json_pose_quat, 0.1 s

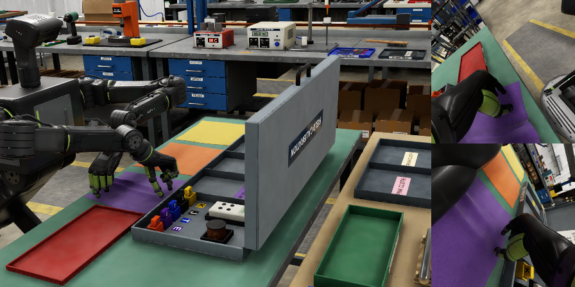R 486 3 22, 26 0 -97, 0 100 0, 20, tips 15 22 125, 15 71 125, 6 43 75, -10 40 66, -22 39 60. L 302 -63 16, -9 1 -100, 0 100 1, 17, tips 16 -21 126, 15 -63 125, 6 -44 74, -10 -40 66, -21 -39 60. Base. Camera 1275 -1210 679, -42 84 -34, 90 44 -5
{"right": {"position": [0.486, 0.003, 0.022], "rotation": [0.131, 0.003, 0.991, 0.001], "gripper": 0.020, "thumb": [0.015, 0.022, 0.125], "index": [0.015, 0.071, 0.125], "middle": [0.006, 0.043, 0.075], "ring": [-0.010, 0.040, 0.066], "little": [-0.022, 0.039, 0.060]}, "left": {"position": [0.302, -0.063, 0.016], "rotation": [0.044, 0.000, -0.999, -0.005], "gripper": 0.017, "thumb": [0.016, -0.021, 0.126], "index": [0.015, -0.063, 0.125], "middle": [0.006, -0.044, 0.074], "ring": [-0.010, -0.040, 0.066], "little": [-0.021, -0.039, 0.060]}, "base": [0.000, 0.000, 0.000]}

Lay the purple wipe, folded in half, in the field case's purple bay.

{"right": {"ring": [-0.010, 0.040, 0.065]}, "left": {"position": [0.304, -0.072, 0.018], "rotation": [0.043, -0.001, -0.999, -0.001], "gripper": 0.006, "thumb": [0.013, -0.034, 0.123], "index": [0.014, -0.066, 0.126], "middle": [0.006, -0.043, 0.074]}}
